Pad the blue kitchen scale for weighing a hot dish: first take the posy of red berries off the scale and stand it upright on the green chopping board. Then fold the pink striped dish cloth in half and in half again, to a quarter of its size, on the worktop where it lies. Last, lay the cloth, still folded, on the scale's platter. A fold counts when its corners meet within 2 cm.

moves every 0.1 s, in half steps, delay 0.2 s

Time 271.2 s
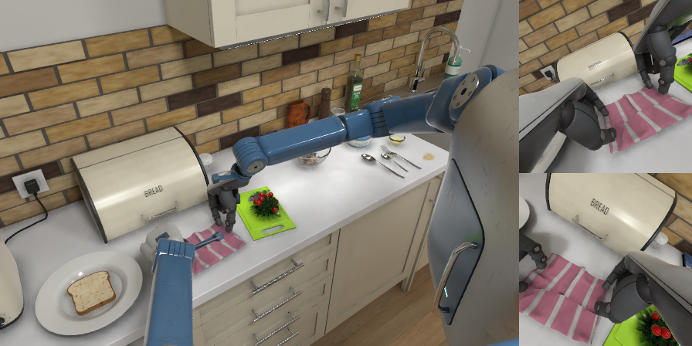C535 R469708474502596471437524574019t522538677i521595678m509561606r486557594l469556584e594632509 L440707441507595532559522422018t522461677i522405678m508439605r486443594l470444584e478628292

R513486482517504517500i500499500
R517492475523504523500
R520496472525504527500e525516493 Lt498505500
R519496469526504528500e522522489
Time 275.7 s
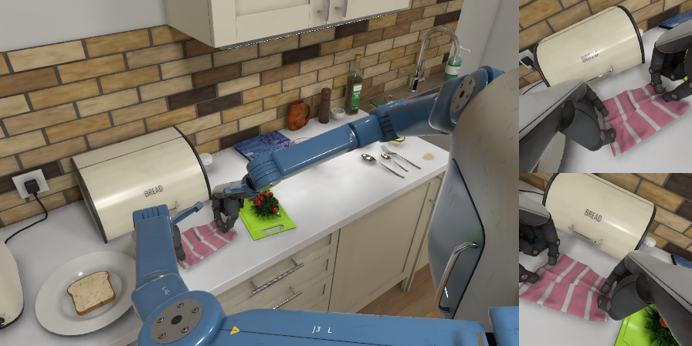C535 R468710474483597482440505580000t523552674i523581675m509561596r486557586l470558578e599634508 L434709449521597512560497420019t521462676i522405678m508439605r486443594l470444584e478617318

R506502492t499468502i498533503m500501506 L508506489t501512500i499484500e510526502
R507504490t499473500i498531501m500500504r500500503l500499502 L505506489t500511500i499480500e510522502
R507506493i499526500m500500503r500500503l500500502 L504504491t500510500i499477500
R507508493t500495500i499519500m500500504r500500503l500500502 L506504492t500507500i499480500
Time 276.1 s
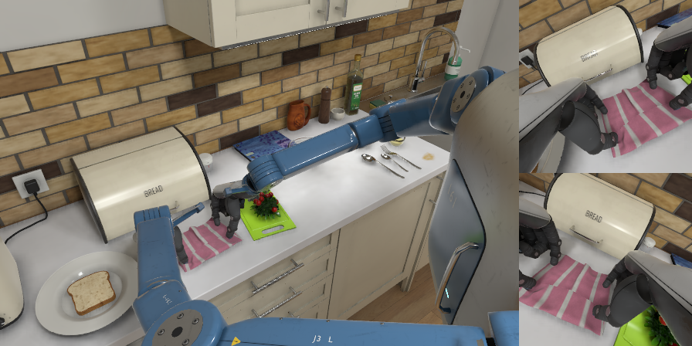C535 R468709473483597482440504580039t521523677i522604678m509562601r486557588l469557579e599634508 L435709447521597512560496420035t521473677i521396677m508439605r486443594l470444584e478619316

R505506493i499513500r500500503l500500502 L509504491i500485500
R506506492t500501500r500500503l500500502e493500500 L509504491i500492500
R506506492i500506500l500500502 L507504490i500497501
R507506493t500505500i500497501l501499502 L507504490t500493500i500505501r500500499
